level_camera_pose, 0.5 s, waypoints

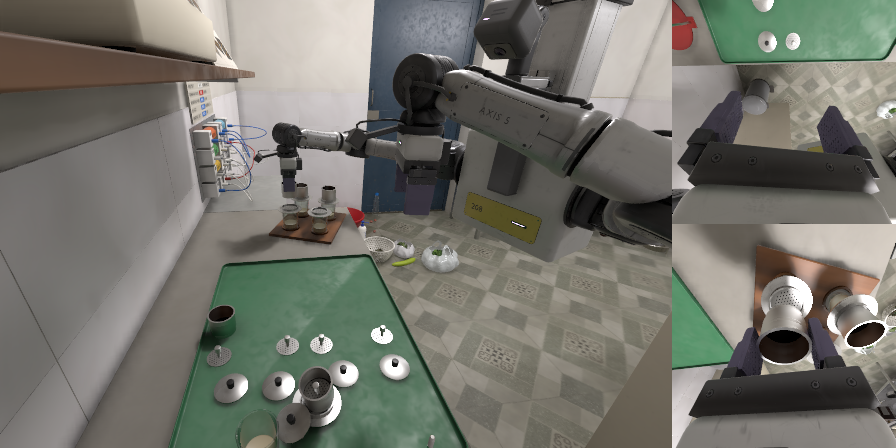R -158 347 1037, 0 100 0, -17 0 99, 56. L 131 177 490, 0 100 0, 4 0 100, 94. Base. Camera 1329, 1 43 90, 100 -2 0
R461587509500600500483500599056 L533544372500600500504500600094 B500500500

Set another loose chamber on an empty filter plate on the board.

R460590510500600500483500599047
